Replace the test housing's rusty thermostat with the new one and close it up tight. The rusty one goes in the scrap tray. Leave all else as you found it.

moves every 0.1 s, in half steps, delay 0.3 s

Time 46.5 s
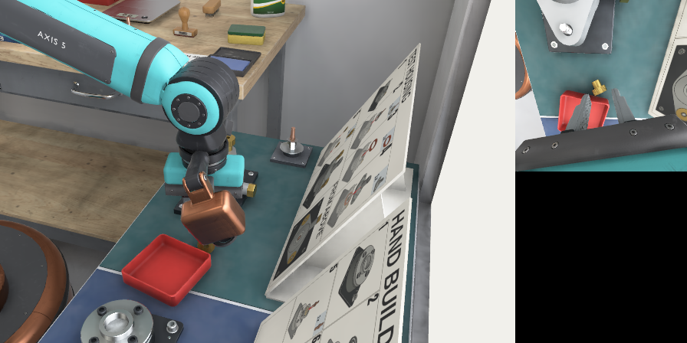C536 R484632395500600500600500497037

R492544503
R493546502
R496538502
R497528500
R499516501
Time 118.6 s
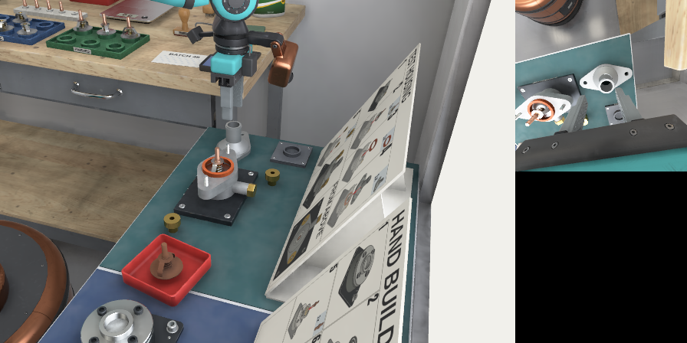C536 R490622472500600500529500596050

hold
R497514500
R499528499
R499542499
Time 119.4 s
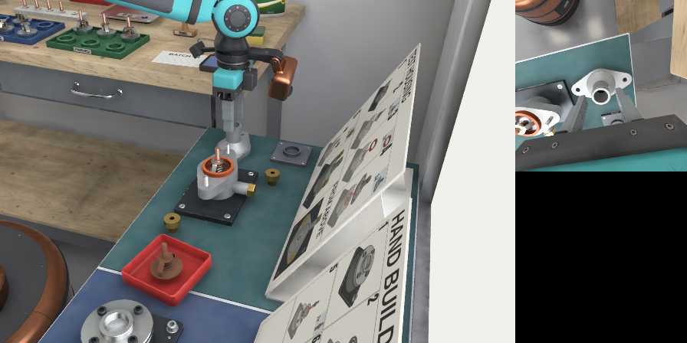C536 R491630473500600500529500596050

hold
hold
R499498499
R499498499500500500460
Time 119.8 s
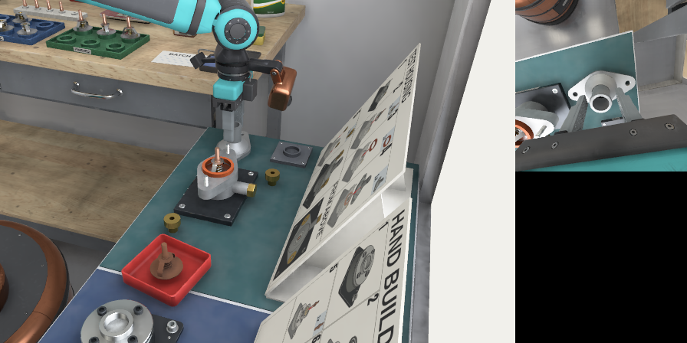C536 R491634473500600500529500596050

R499498499500500500460
R497498500500500500463
hold
hold
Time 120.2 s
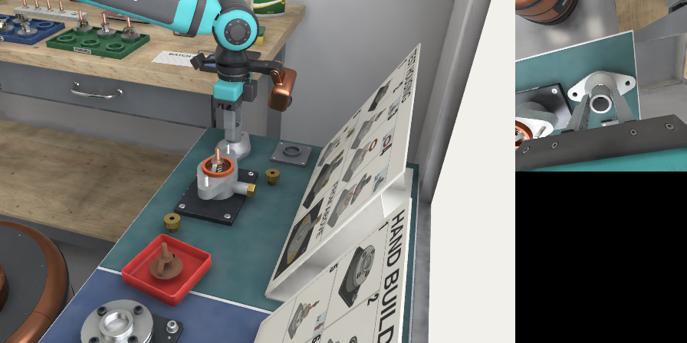C536 R491634473500600500529500596032

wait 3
R497478500
R497454500
R497418497
R495390490
R491372474
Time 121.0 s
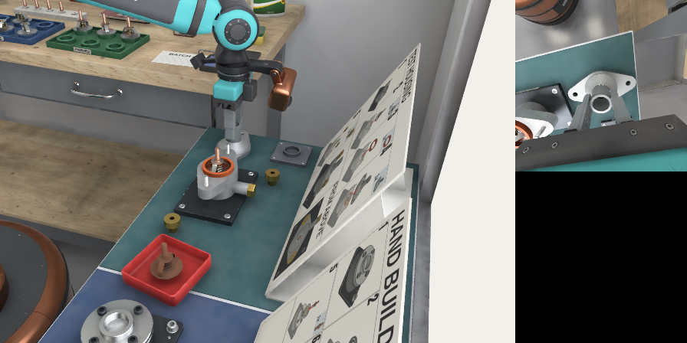C536 R491632473499600500529500596031

R490370454
R487382427
R485398406
R481424386
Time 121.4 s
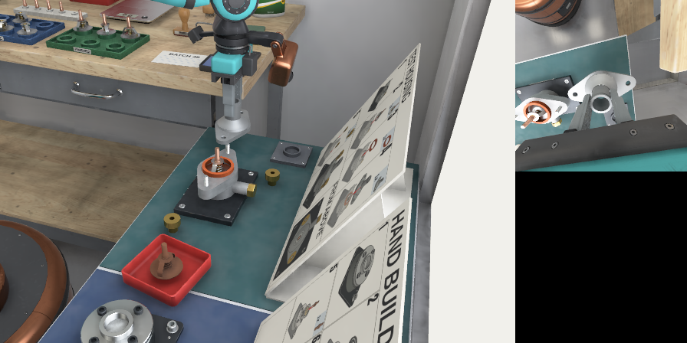C536 R490614470500600500529500596031

R477450375
R477484370
R480512372
R483538393499500499500
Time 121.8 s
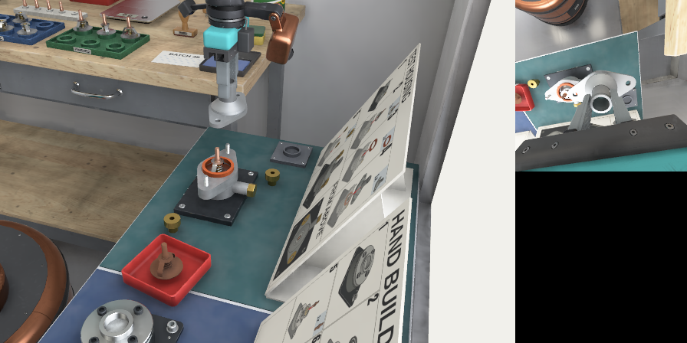C536 R488601454500600501529499596031

R488554420
R492556452
R496548475
R498530487
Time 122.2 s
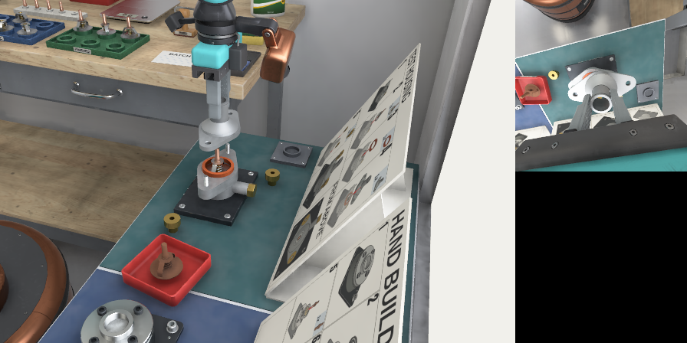C536 R486605437500600501529499596031

hold
R497502497
hold
hold
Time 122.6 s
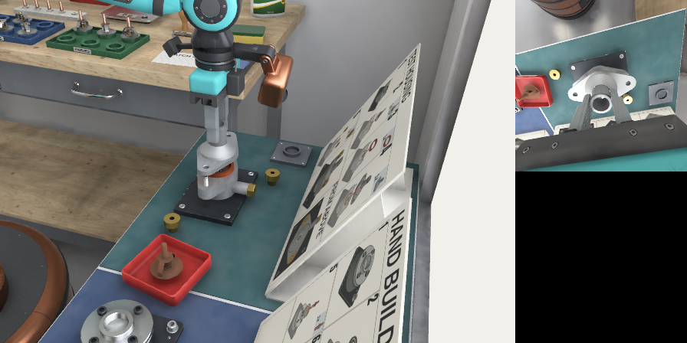C536 R485612433500600500529500596031

hold
R499510499
R497522497
R497530497
R496528499
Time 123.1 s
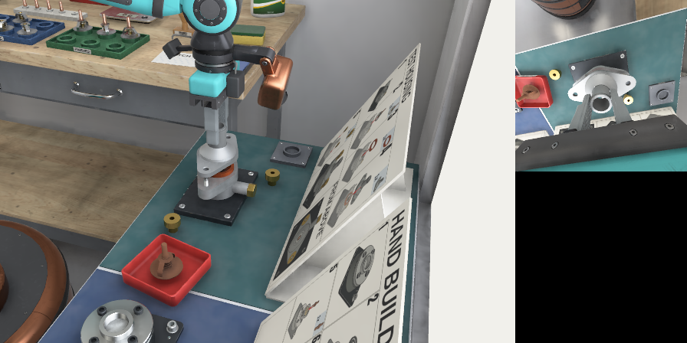C536 R485612433500600500529500596031

R497522500
R497516500
hold
R497502500
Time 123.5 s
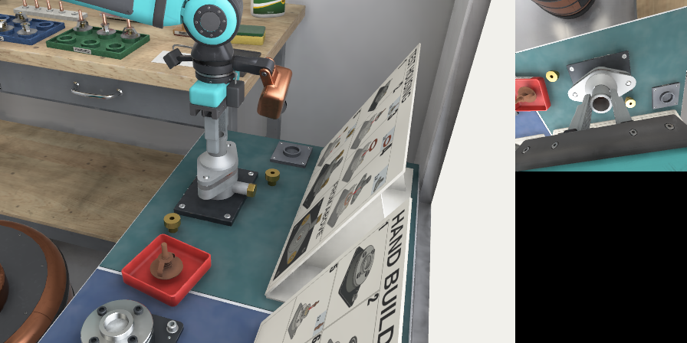C536 R485617433500600500529500596031

hold
hold
R497498500500500500519
hold
hold
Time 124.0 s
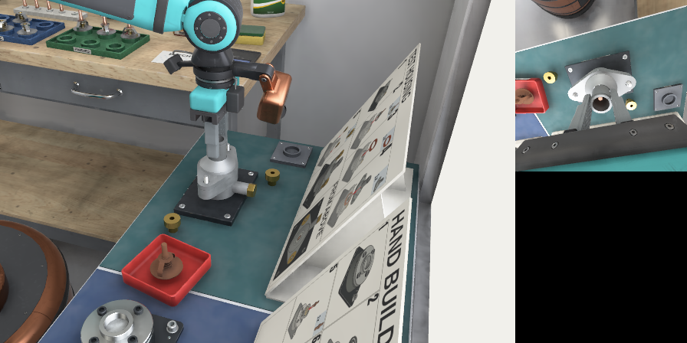C536 R485619433500600500529500596031

hold
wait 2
R497474497
R495450493
R483428480500498500500
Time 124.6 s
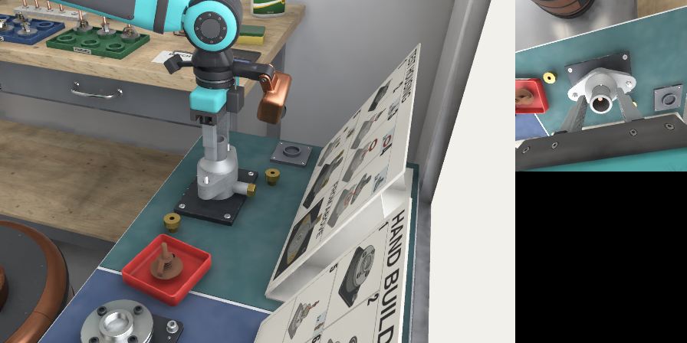C536 R485619433500600500529500596050

R468426461500496500490
R445450432500494500500
R428484409500494500500
R421530397500492500500
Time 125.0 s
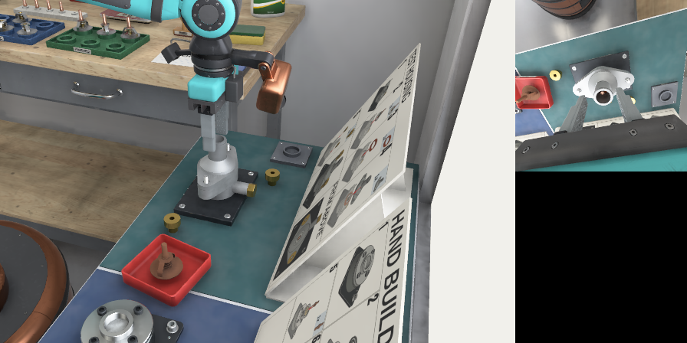C536 R484611431500600500528500596047

R424566399500492500500
R439598416500492500500
R455616436
R474612460499496499500
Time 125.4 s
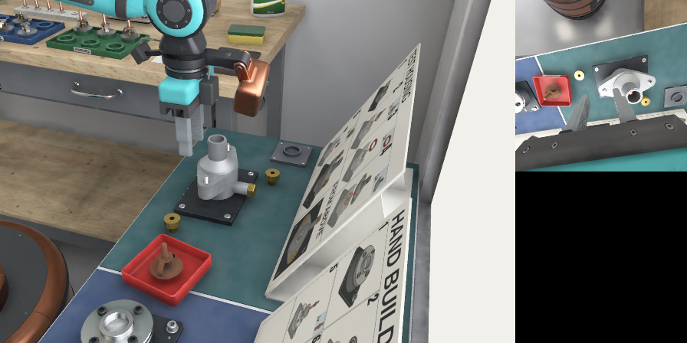C536 R473612416500600501524499597040

R486596482
R493560493
R496530499
hold
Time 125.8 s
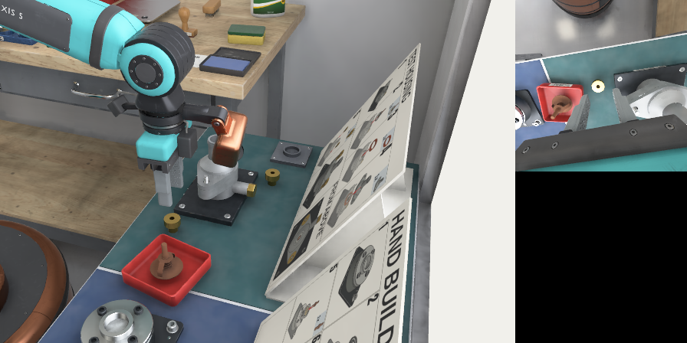C536 R467629408500600501522499598040

hold
hold
R500512497
R501526496
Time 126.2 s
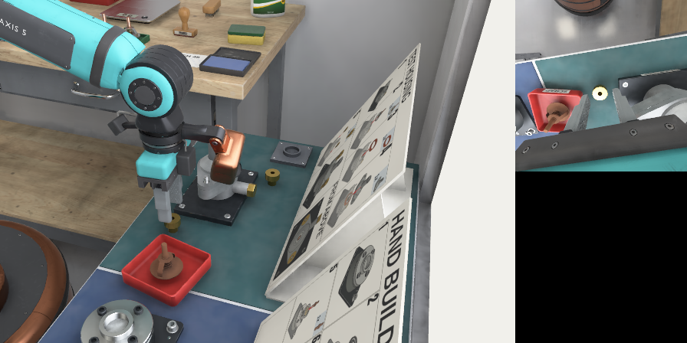C536 R467633408500600500522500598040

R500534494
R500532497
hold
R497510500
hold
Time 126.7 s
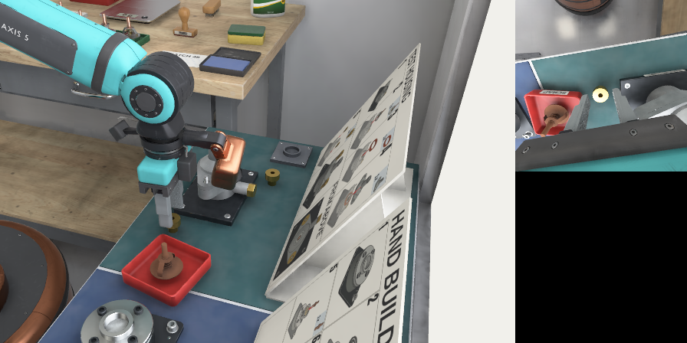C536 R468637408500600500522500598040

hold
R497498500500500500460
hold
hold
